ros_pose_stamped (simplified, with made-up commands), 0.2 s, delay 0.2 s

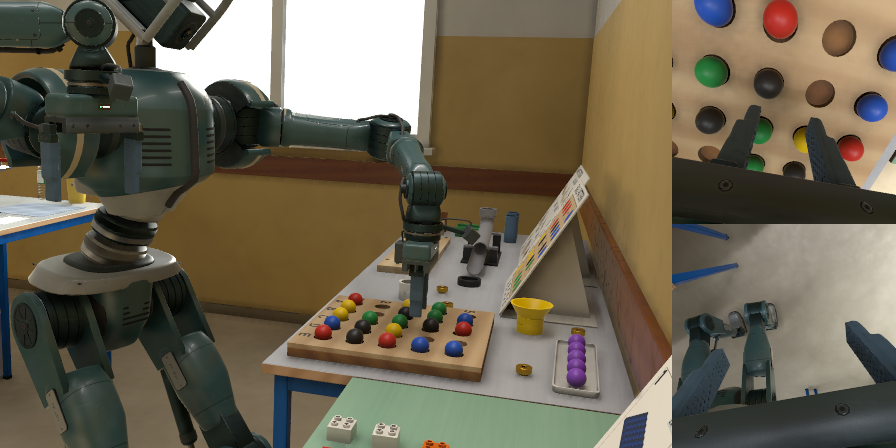R 289 -300 302, 0 0 -100, 0 -100 0, 110. L 499 215 74, 0 0 -100, 34 -94 0, 43. Base. Camera 1101 -888 431, -57 80 -17, 81 59 4
right_pose: {position: {x: 0.2889, y: -0.2998, z: 0.3021}, orientation: {x: 1.000, y: -0.001, z: 0.000, w: 0.000}}
right_gripper: {position: 0.1100}
left_pose: {position: {x: 0.4992, y: 0.2150, z: 0.0741}, orientation: {x: -0.985, y: -0.173, z: -0.001, w: 0.001}}
left_gripper: {position: 0.0434}
base: {forward: 0.0000, left: 0.0000, turn_left: 0.000}

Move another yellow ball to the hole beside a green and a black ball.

right_pose: {position: {x: 0.2890, y: -0.3000, z: 0.3020}, orientation: {x: 1.000, y: -0.001, z: 0.000, w: 0.000}}
left_pose: {position: {x: 0.4797, y: 0.1710, z: 0.0695}, orientation: {x: -0.985, y: -0.173, z: 0.000, w: 0.001}}
